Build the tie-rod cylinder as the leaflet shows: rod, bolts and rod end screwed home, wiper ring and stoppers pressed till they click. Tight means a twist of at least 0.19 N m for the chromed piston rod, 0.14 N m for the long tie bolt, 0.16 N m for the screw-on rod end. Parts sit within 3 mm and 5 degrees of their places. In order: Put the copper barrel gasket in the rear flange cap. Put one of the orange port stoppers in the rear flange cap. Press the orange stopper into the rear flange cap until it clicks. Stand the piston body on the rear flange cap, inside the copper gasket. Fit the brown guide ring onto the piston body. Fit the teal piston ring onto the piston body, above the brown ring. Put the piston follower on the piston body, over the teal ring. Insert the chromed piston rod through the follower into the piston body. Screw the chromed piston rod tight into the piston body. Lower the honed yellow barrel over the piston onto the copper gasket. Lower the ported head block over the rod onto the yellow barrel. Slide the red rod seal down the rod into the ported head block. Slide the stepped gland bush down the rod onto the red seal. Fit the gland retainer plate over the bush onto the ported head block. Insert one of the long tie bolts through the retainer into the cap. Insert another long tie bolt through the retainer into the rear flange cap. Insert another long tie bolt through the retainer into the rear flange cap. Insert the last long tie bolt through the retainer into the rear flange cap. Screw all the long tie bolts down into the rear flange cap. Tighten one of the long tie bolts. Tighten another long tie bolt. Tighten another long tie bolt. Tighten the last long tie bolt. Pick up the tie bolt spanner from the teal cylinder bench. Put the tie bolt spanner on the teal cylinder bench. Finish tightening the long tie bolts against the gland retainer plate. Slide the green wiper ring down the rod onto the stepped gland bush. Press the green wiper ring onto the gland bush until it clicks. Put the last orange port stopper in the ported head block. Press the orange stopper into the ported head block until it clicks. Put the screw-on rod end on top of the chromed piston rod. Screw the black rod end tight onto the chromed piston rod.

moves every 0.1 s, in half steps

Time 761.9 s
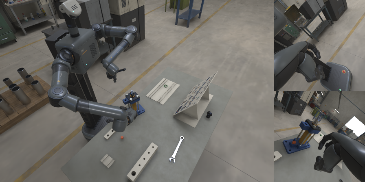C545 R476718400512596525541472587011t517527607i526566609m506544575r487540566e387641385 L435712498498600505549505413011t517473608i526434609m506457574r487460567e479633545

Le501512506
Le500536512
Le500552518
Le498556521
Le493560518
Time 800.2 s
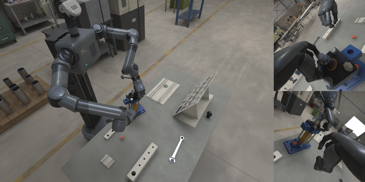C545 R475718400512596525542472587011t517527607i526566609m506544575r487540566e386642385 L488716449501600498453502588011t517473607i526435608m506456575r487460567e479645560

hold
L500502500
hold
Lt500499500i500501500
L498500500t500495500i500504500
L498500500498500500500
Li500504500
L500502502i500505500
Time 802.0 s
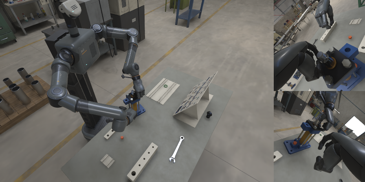C545 R475718400512596525542472587011t517527607i526566609m506544575r487540566e386642385 L487716449500600497461503592001t517466606i525440607m506456573r487460565e480644560

L502506502500506500500m500500497r500500497
L502506502502506500500t503487495i499511495m500500497r500500497
L505512503502504500500m500500497r500500497
Lt502489497i499504501m500500497r500500497
Lt502489497i500503501m500500497r500500497
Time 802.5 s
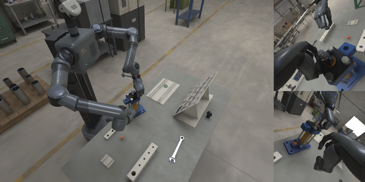C545 R475717401512596525542472587011t517527607i526566609m506544575r487540566e386642385 L487715450501600496465504594000t516461604i524451603m506456569r487460560e480643561

Li500503500m500500497
R501504494 L502514489t504489497i500504499m500500497r500499498
R501504494 Lt505490497i500505498m500500497
Lt505493499i500506498r500499499
R504500499 L502514502t505494500i499505499m500499498r500499499
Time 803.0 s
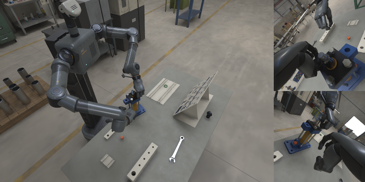C545 R475718400512596525542472586011t517527607i526566609m506544575r487540566e386642385 L487715448501600496465504594000t514450600i524456602m506456564r487459558e480643560

Lr500499499
L503508504t505501502i500499502m500500501r500500501
R504502499 L507502503504498501500t503512505i501488505m500500506r500501505
L506496501504496501500t500521507i501480506m500501509r500500507
L504492499502496500500t500521507i502481505m500499507r500500507
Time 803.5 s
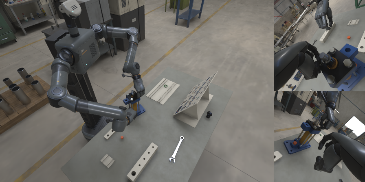C545 R475718400512596525542472586011t517527607i526566609m506544575r487540566e386642385 L488714449500600498464502593000t513460605i525444607m506456571r487459563e480642560

L502494500500494500500t502515504i501487503m500500506r500501505
R498500500 L500496500500492500500t503509502
L498502500500490500500t504503500
L498506500500490500500
L500508500
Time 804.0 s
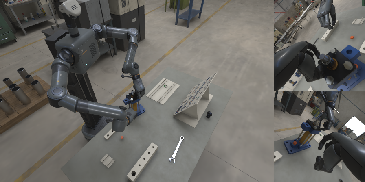C545 R475718400512596525542472587011t517527607i526566609m506544575r487540566e386642385 L488714449500600498456502590009t517472608i526436609m506456575r487460566e480643560

L502508500
L500508500e500500498
L498506500e500498500
hold
L500502500
hold
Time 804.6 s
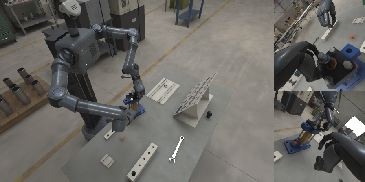C545 R475718400512596525542472587011t517527607i526566609m506544575r487540566e386642385 L488716449500600498456502590009t518472607i526436609m506456575r487460566e480644560

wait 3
Lt500499500
Lt500495500i500505500
hold
L498502500498500498500i500505500
L498504500i500505500
L500506502t500503500i500501500
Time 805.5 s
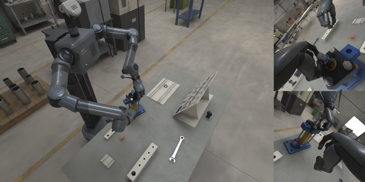C545 R475718400512596525542472587011t517527607i526566609m506544575r487540566e386642385 L487716449501600497457503590004t517468608i525439610m506456575r487460566e479645560

L502508502t501499499i500505498m500500499
Lt501494498i499508496m500500497r500500497
Lt501491497i499510495
Lm500500497r500500497
Lt501492498m500500497r500500497
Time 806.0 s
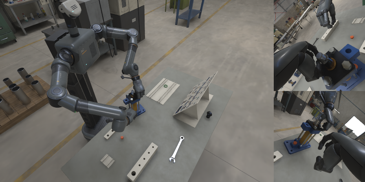C545 R475718400512596525542472586011t517527607i526566609m506544575r487540566e386642385 L487716449501600497456503590001t517467606i525443607m506456572r487460564e479645560

Li499507497m500500497r500500497
L505504503500502500500t502488496i499511495m500500497r500500497
L505502505500506498500i499511495m500500497r500500497
L505500503501508496500t503490496m500500497
L505502503504508497500t503489496i499511495m500500497r500499498
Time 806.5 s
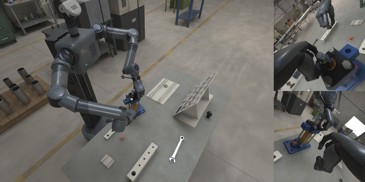C545 R475718400512596525542472586011t517527607i526566609m506544575r487540566e386642385 L487716448499600495459504591000t516464605i525445606m506456567r487460559e479645560

L505502503504508497500m500500497r500499498
L503502504503508495500
Lm500499498r500499499
L503502504504502497500i499512494
Lr500498499
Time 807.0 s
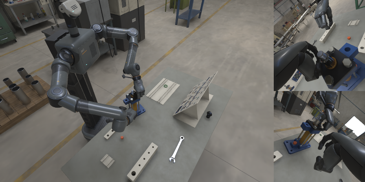C545 R475718400512596525542472587011t517527607i526566609m506544575r487540566e386642385 L487716448499600495464504593000t516464605i525445607m506455564r487458557e480644561

hold
Lt503488496
hold
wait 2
L503502504503506495500
L502502502503512495500
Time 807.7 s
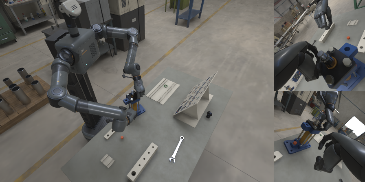C545 R475718400512596525542472587011t517527607i526566609m506544575r487540566e386642385 L487716448499600496466503594000t516464605i525444607m506455563r486457556e480643560

L502502502501514496500
L500502502502514498500
L500502502504514497500
L500502502503512495500
L500502502501508496500
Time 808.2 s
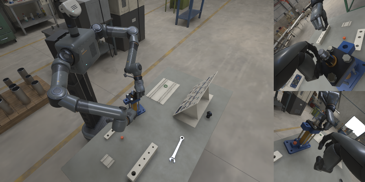C545 R475718400512596525542472587011t517527607i526566609m506544575r487540566e386642385 L488716448499600496476503597000t516465605i525444607m506455563r486457556e480640559

hold
hold
hold
hold
hold
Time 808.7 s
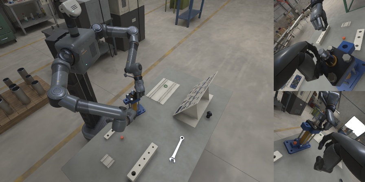C545 R475718400512596525542472587011t517527607i526566609m506544575r487540566e386642385 L488716448499600496477503597000t516464605i525444607m506455563r486457556e480640559

L498502502502504498500
L498502500502506498500
L498502500501506496500
L498502502501506496500
L498502502501506496500
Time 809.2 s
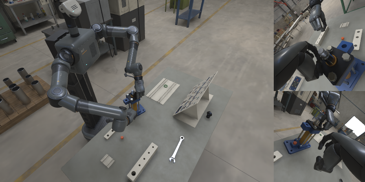C545 R475718400512596525542472587011t517527607i526566609m506544575r487540566e386642385 L488716448499600496480503598000t516464605i525444607m506455563r486457556e480639559

L498502500501506496500
L498502500502506498500
hold
L498502502501504496500
hold
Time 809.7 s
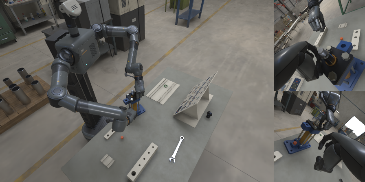C545 R475718400512596525542472587011t517527607i526566609m506544575r487540566e386642385 L487716448498600496483504598000t516464605i525444607m506455563r486457556e480638559

hold
hold
hold
hold
L500502502501506496500
L500502502501510496500
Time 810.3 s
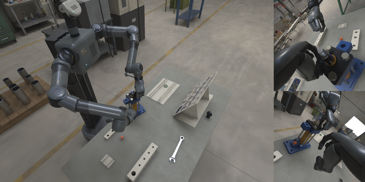C545 R475718400512596525542472586011t517527607i526566609m506544575r487540566e386642385 L487716448498600496484504599000t516464605i525445607m506455563r486457556e480637558

L500502502503510495500
L500502500503510495500e500484490
L498502500501512496500
L498502500501512496500
hold
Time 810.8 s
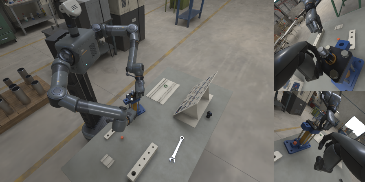C545 R475718400512596525542472587011t517527607i526566609m506544575r487540566e386642385 L487716448498600497492503600000t516465605i525444607m506455563r486457556e481634556

hold
hold
hold
hold
L498502502501506496500
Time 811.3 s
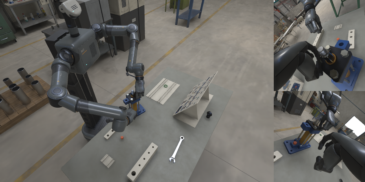C545 R475718400512596525542472587011t517527607i526566609m506544575r487540566e386642385 L487716448498600497493503600000t516465605i525444607m506455563r486457556e480633556

L498502502501510496500
L498502500501512496500
L498502500501512496500
L498502500501512496500e498486490
L498502500501510496500
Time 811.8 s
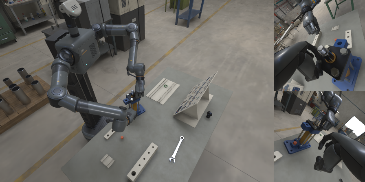C545 R475718400512596525542472587011t517527607i526566609m506544575r487540566e386642385 L487716448498600497501503600000t516465605i525444607m506455563r486457556e480631554

hold
hold
L496502501501504496500
hold
hold
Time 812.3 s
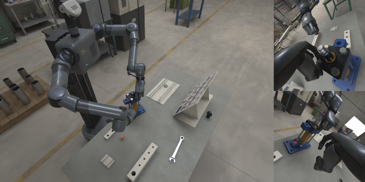C545 R475718400512596525542472587011t517527607i526566609m506544575r487540566e386642385 L487716448498600497503503600000t516465605i525445607m506455563r486457556e480630554

hold
hold
L498502502499506496500
L498502502501508496500
L498500502501510496500
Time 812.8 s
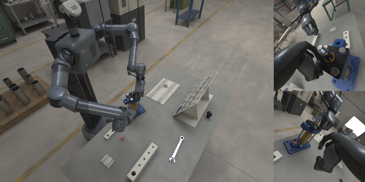C545 R475718400512596525542472587011t517527607i526566609m506544575r487540566e386642385 L487717448497600497506503600000t516464605i525445607m506455563r486457556e480630554

L500500502501510496500
L511500496501508496500t504489496i499507496
L523500491501506496500t503491497i499507497
L523500493499504496500t503492497i499506498
L508506498500498500500t504492498i500504500
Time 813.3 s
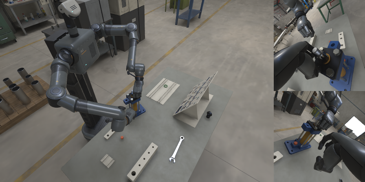C545 R474717400512596525542472586011t517527607i526566609m506544575r487540566e386642385 L483717449497600498514502599000t516455603i524458602m506455563r486457556e480631553

Lt502499502i500496505m500501501r500501501
L512506498t503504504i501491507m500501505r500502504
Lm500501507r500502507
Lm500501508r500502507
Lt504503502m500500506r500501505
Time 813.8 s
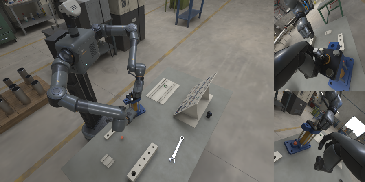C545 R475717400512596525542472587011t517527607i526566609m506544575r487540566e386642385 L483716449493600498514503599000t513455606i524459602m506456569r487459561e480632554

Lr500500503
Lm500500502r500500502
Lr500500502
Lm500500501
hold
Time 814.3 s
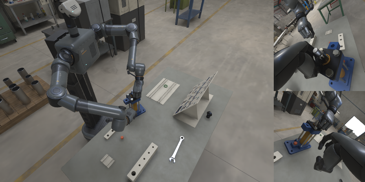C545 R475717400512596525542472587011t517527607i526566609m506544575r487540566e386642385 L483716449495600497513504599000t512456606i523460601m506457574r487460566e480632554

hold
hold
hold
hold
hold
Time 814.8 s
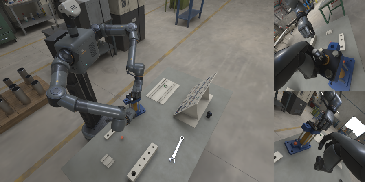C545 R474717400512596525542472587011t517527607i526566609m506544575r487540566e386642385 L482716449495600496511504599000t511457606i523461599m506456575r487460567e480631554

hold
hold
hold
hold
hold
hold
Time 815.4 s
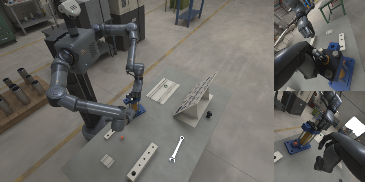C545 R474717401512596525542472587011t517527607i526566609m506544575r487540566e386642385 L482716449495600497511504599000t511458607i523460599m506456575r487460567e480631554

hold
hold
hold
hold
hold
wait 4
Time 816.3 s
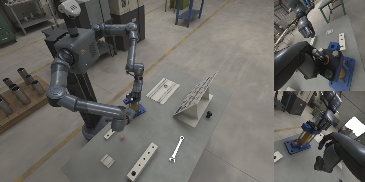C545 R474717401512596525542472587011t517527607i526566609m506544575r487540566e386642385 L482716449496600497511504599000t511458607i524460598m506456575r487460567e480631554

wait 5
L520508496
L520504496t506502501i501486511
L522498496502502498500t506508501i502480511
L524492495t506513501i502476511
L529484494501494494500i502475511
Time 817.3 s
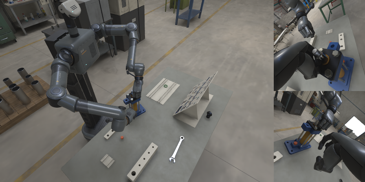C545 R474717400512596525542472587011t517527607i526566609m506544575r487540566e386642385 L483716449495600498510502599000t511458606i524459597m506456575r487460567e480631554

L535474493498488490500t506514501i502471512
L541470492496484491500i503467513e498468502
L543466492494482489500i503462514e499474506
L541466492493484487500i503459514e500484510
L535466493493488487500i504457515e500490512
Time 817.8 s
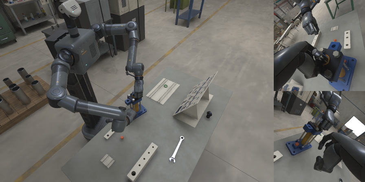C545 R475718400512596525542472586011t517527607i526566609m506544575r487540566e386642385 L486716449498600497499503600000t512458608i524456597m506456575r487460567e480628554

L532466496496492489500i504456515
L528468497i504455515
Li501492502
Li499516498
Li498520497
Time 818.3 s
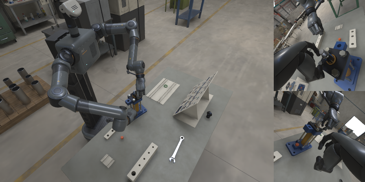C545 R476718400512596525542472587011t517527607i526566609m506544575r487540566e386642385 L490712449503600496496504600014t517472607i526427611m506456575r487460567e480627556

R497500496 L499500496
hold
L498500500t500499499i500502499
Lt500500499
L504502499500496502500t500501500
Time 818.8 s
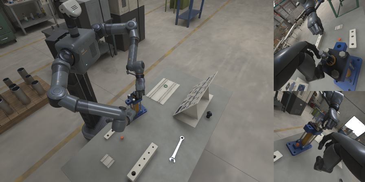C545 R475718400512596525542472587011t517527607i526566609m506544575r487540566e386642385 L490712448503600496496504600009t517472607i526435609m506456575r487460567e480627555

L510504498505492505500t500501501
L510508498505488505500
R502500502 L506510501502484502500
L500512502500484500500
L500512502498486500500
